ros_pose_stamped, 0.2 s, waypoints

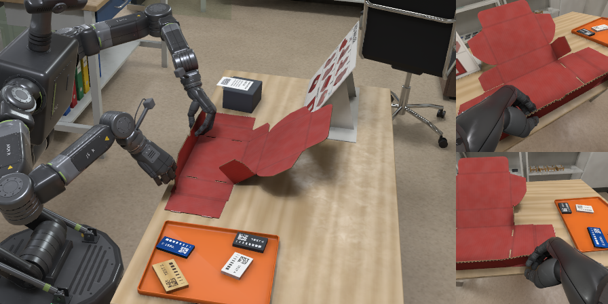R 483 -213 64, 5 57 -82, 87 -42 -25, 3, tips 15 37 124, 21 56 125, 4 56 125, -12 57 122, -28 59 109. L 527 40 45, -24 -35 -90, -97 18 19, 0, tips 15 -39 123, 22 -52 124, 4 -52 124, -13 -52 120, -27 -52 110. Base. Camera 786 -1613 1017, -8 84 -53, 99 12 4
right_pose: {position: {x: 0.4833, y: -0.2133, z: 0.0635}, orientation: {x: -0.825, y: -0.477, z: -0.171, w: 0.249}}
right_gripper: {position: 0.0035}
right_thumb: {thumb_x: 0.0154, thumb_y: 0.0375, thumb_z: 0.1245}
right_index: {index_x: 0.0213, index_y: 0.0555, index_z: 0.1249}
right_middle: {middle_x: 0.0039, middle_y: 0.0564, middle_z: 0.1255}
right_ring: {ring_x: -0.0122, ring_y: 0.0570, ring_z: 0.1216}
right_little: {little_x: -0.0275, little_y: 0.0587, little_z: 0.1094}
left_pose: {position: {x: 0.5271, y: 0.0399, z: 0.0454}, orientation: {x: 0.638, y: -0.738, z: 0.054, w: 0.211}}
left_gripper: {position: 0.0000}
left_thumb: {thumb_x: 0.0153, thumb_y: -0.0394, thumb_z: 0.1229}
left_index: {index_x: 0.0215, index_y: -0.0516, index_z: 0.1240}
left_middle: {middle_x: 0.0039, middle_y: -0.0523, middle_z: 0.1241}
left_ring: {ring_x: -0.0126, ring_y: -0.0518, ring_z: 0.1202}
left_little: {little_x: -0.0271, little_y: -0.0521, little_z: 0.1096}
base: {forward: 0.0000, left: 0.0000, turn_left: 0.000}

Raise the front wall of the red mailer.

right_pose: {position: {x: 0.5178, y: -0.2114, z: 0.0551}, orientation: {x: -0.828, y: -0.474, z: -0.173, w: 0.245}}
right_gripper: {position: 0.0043}
right_thumb: {thumb_x: 0.0153, thumb_y: 0.0367, thumb_z: 0.1250}
right_index: {index_x: 0.0214, index_y: 0.0560, index_z: 0.1250}
right_middle: {middle_x: 0.0039, middle_y: 0.0566, middle_z: 0.1255}
left_pose: {position: {x: 0.5267, y: 0.0393, z: 0.0412}, orientation: {x: 0.638, y: -0.738, z: 0.054, w: 0.210}}
left_thumb: {thumb_x: 0.0194, thumb_y: -0.0710, thumb_z: 0.1064}
left_index: {index_x: 0.0192, index_y: -0.0334, index_z: 0.1145}
left_middle: {middle_x: 0.0049, middle_y: -0.0426, middle_z: 0.1185}
left_ring: {ring_x: -0.0119, ring_y: -0.0478, ring_z: 0.1184}
left_little: {little_x: -0.0270, little_y: -0.0520, little_z: 0.1096}
base: {forward: 0.0000, left: -0.0001, turn_left: 0.000}
